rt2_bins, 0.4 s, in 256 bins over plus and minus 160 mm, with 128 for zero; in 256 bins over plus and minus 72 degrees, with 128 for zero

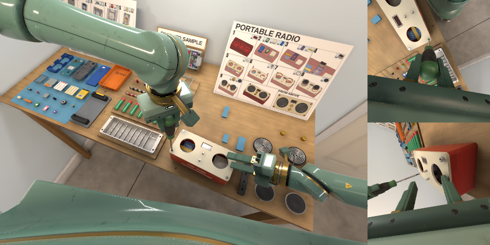R 320 -109 104, 27 87 -42, -13 -40 -91, 49. L 337 92 240, 0 1 -100, -56 83 1, 28. Base. Camera 108 12 638, 52 9 -85, 17 -99 0

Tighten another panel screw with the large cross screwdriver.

0 128 128 128 128 128 128 138 128 126 128 129 128 48 210 128 128 128
